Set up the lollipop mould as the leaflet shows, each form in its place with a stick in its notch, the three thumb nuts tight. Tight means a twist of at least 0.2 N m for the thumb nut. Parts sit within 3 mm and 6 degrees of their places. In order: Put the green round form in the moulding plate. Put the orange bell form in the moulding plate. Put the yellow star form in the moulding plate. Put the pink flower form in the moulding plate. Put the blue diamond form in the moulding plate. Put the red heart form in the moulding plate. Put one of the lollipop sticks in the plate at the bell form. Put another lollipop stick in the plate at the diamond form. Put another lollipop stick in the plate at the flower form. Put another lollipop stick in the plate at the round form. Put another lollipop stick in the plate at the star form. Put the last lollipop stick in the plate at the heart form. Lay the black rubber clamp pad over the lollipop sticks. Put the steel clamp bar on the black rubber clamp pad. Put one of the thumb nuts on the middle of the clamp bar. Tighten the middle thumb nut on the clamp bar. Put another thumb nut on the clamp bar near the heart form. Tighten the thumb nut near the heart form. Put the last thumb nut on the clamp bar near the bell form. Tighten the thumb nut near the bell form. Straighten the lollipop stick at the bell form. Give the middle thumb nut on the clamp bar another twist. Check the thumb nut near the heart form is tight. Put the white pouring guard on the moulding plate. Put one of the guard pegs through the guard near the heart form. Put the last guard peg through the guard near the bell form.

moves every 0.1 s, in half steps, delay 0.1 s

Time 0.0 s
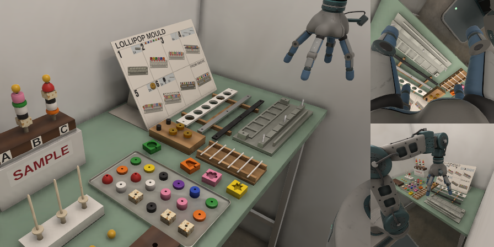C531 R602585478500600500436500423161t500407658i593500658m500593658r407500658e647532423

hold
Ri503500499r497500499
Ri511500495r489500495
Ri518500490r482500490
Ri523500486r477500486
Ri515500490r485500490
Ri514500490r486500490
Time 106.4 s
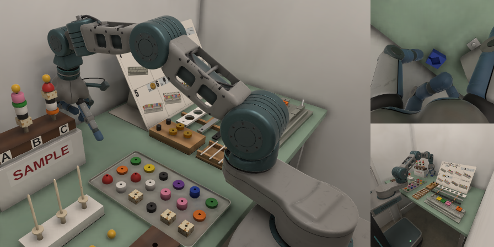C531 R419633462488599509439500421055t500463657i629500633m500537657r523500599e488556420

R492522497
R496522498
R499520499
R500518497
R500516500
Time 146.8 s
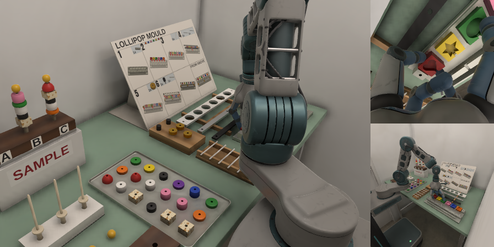C531 R559638473509599494578489438034t500470655i611500646m500523658r523500599e550524424

Rt500507502m500498499
Rt500507502i504500498m500496498
Rt500506502i504500498m500492497
Rt500505501i504500498m500488495
R504508496t500503499i504500498
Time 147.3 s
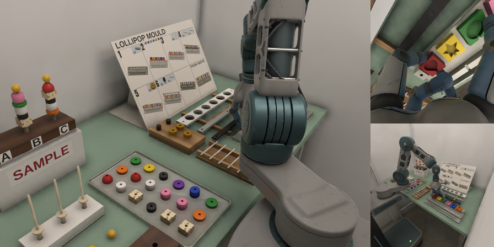C531 R558637473508600496578491438034t500473660i617500643m500526659r523500599e550524423

R504506496t500501497i504500497
Rt500497497i504500497
R503502497t500496497i504500497m500488495
Rt500499496m500488495
Rt500504497i503500497
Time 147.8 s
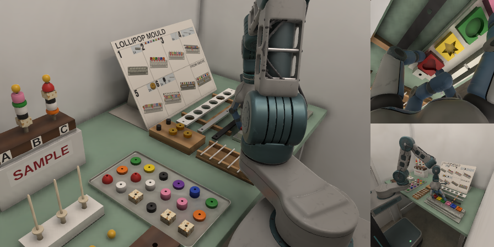C531 R559637473509599494578490438035t500467656i622500639m500521657r523500599e550524423

Rt500509498i503500497m500492497
Rt500509501m500493498
R499500501t500502501i503500497m500505499
Rt500497502m500505499
Rt500491501m500505499
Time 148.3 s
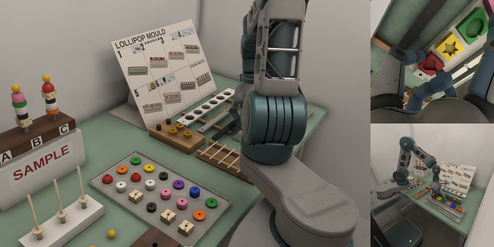C531 R559637473509599494578489438037t500469657i621500640m500525657r523500599e550524423

Rt500486501i503500497m500505499
Rt500488499m500505499
Rt500498499i503500497m500507500
Rt500505499i503500498m500507501
Rt500507500
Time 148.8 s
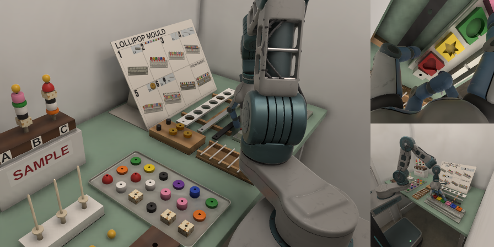C531 R559637473509599494578489438057t500457658i620500641m500532656r523500599e550524423

Rt500505500i503500497
Ri504500497
hold
Ri503500497
Ri501500499
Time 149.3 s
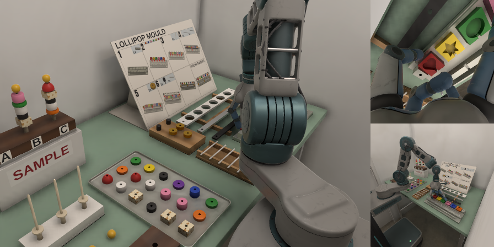C531 R559637473509599494578489438054t500463657i625500636m500536657r523500599e550524423

R500500500501500501500
R499500501504500504500
R497500503505500509500
R496498504508500512500
R495498507508500512500
R496498504
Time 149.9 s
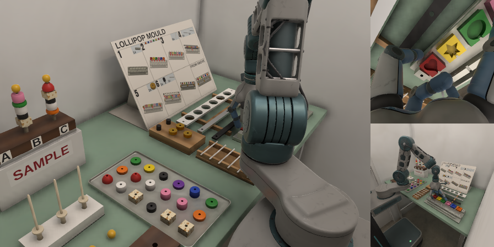C531 R558637474503600499578497438054t500463657i626500636m500536657r523500599e552523421

R497500503
R496500504501500501500
hold
R497500503
hold
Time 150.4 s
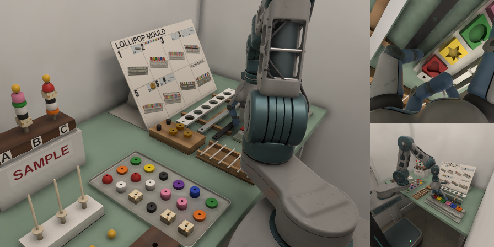C531 R557637475500600500578500438054t500463657i626500636m500536657r523500599e552523422

hold
hold
R501500499m500499500
R503500497
R504500496m500498501
R504498496m500499500
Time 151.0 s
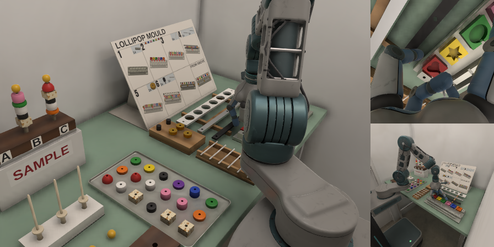C531 R557637474500600500578500438055t500463657i626500636m500537657r523500599e552523421

hold
Rm500501500
Rm500501500
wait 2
R501492499
R501482499e508494488
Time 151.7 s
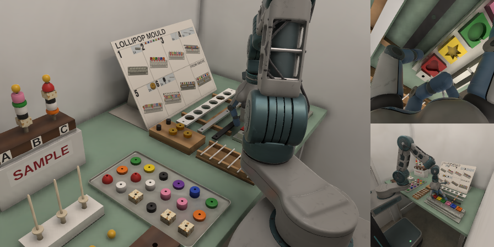C531 R557636474500600500578500438055t500463657i626500636m500537658r523500599e553523420

R503470500
R504466499
R501470499
R500478497
hold
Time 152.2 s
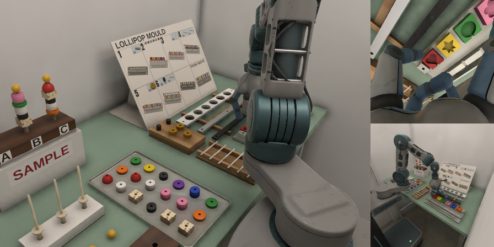C531 R558629474500600501578500438055t500463657i626500636m500537658r523500599e553521415

R500496500
hold
R500500500
Rt500498500i498500502m500502500r486500532
R499500499500496500500r419500565
R499496499500490500500r357500537
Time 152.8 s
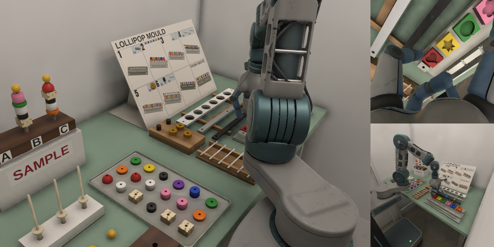C531 R558628474500600500578500438056t500462657i625500637m500537658r519500614e553521415

R496494496500484500500r376500515
R495492494500476500500
R492490494500470500500
R490488492500466500500r486500490
R489490491500462500500
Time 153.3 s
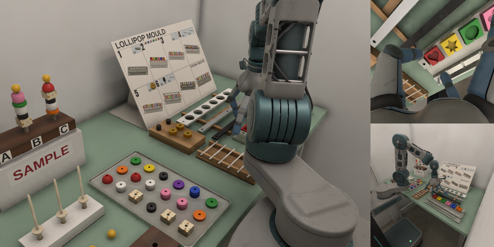C531 R556626472500600500590500456059t500461657i624500638m500539658r387500647e553520412

R488492490500462500500r492500494
R486494488500462500500r494500495
R485498487500462500500
R482500486500462500500
R482500486499462499500
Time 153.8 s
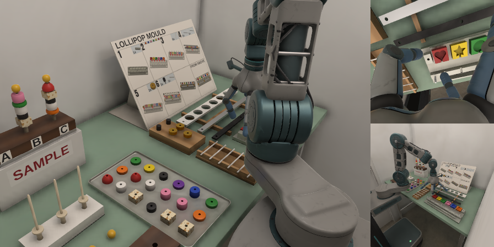C531 R553625469500600501599500487059t500461657i624500638m500539658r376500639e553519409

R484498488499462499500
R484498488499462501500
R482500486499462501500
R482500486500462500500
R482500486500462500500
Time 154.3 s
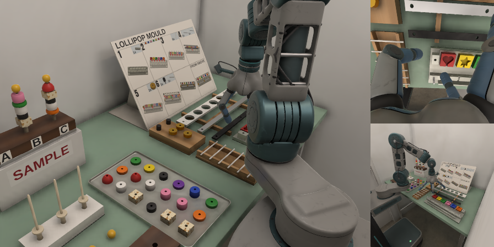C531 R548625466500600500597500526059t500461657i624500638m500539658r376500638e553519405

R484500485500462500500
R485500487500462500500
R484500488499462501500
R482500486499462501500
R484498488500462500500
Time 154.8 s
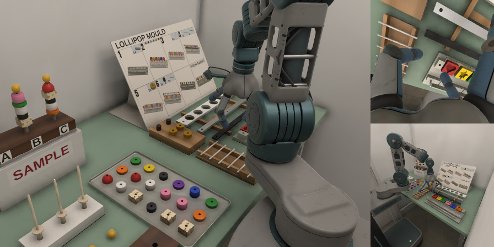C531 R544625462500600500581500559059t500461657i624500638m500539658r376500638e553519403

R484498488500462500500
R482500486500462500500e510500493
R485500487500462500500
R485500487500462500500
R482500486499462501500
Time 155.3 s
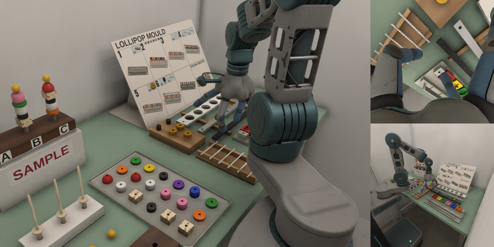C531 R539625458500600501555499584059t500461657i624500638m500539658r376500638e555519400

R484500488499462501500
R486500488500462500500
R486500488500462500500
R486500488500462500500
R486500488500462500500
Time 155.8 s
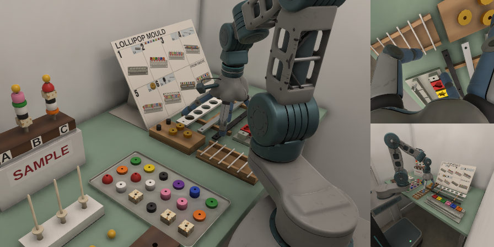C531 R535625455500600500525500597059t500461657i624500638m500539658r376500638e555519399

R486500488500462500500
R486500488500462500500
R488500490500462500500
R488500490500462500500
R486502488500462500500
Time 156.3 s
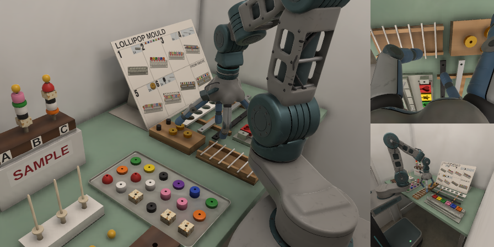C531 R531625452500600501485499599059t500461657i624500638m500539658r376500638e557519397

R486502488500462500500
R486500488499462501500
R486500488499462501500
R486500488500462500500
R486500488500462500500
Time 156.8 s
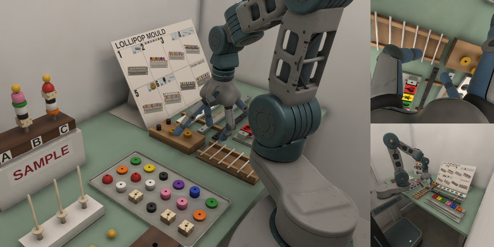C531 R528625449499600500454500589059t500461657i624500638m500539658r376500638e558519397

R488502490500462500500
R488502490500464500500
R489500491500468500500
R490500492500474500500
R495500494500482500500
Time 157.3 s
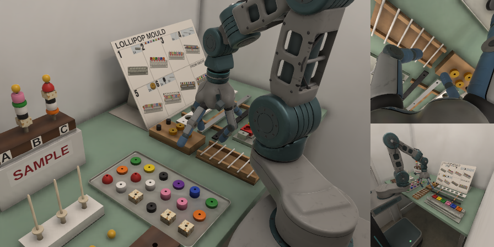C531 R525625446500600500425500567059t500461657i624500638m500539658r376500638e559519397

R496500496500488500500
hold
hold
hold
R501500501
hold
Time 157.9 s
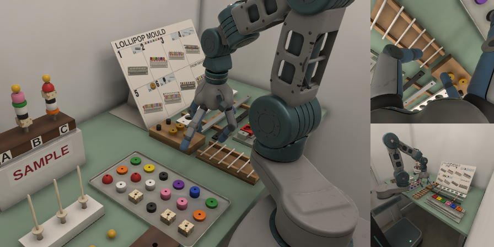C531 R524625445500600500421500561059t500461657i624500638m500539658r376500638e559519397

B500500501
B500500503
R501500501 B499500504
B499500505
R503500503500502500500 B499500505
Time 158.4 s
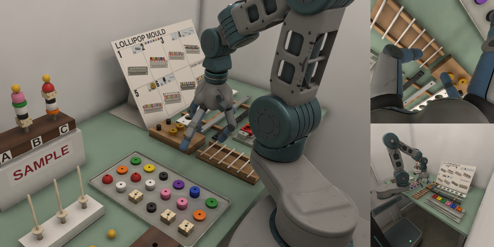C531 R524625445500600500420500560059t500461657i624500638m500539658r376500638e559519397

R503500506 B499500506
R505500506500502500500 B499500506
R507500505500502500500 B499500507
R507500505500504500500 B499500508
R507500507 B499500508
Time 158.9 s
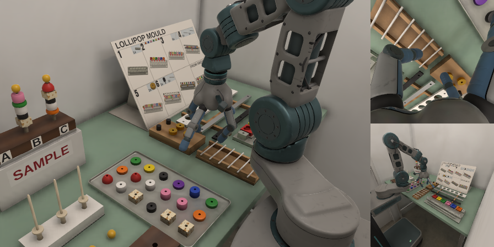C531 R523625445499600500420499560059t500461657i624500638m500539658r376500638e558519397

R508500509500504500500 B499500509
R508500509 B499500510
R508500509500504500500 B498500511
R511500509500504500500 B498500511
R512498510500504500500 B498500512
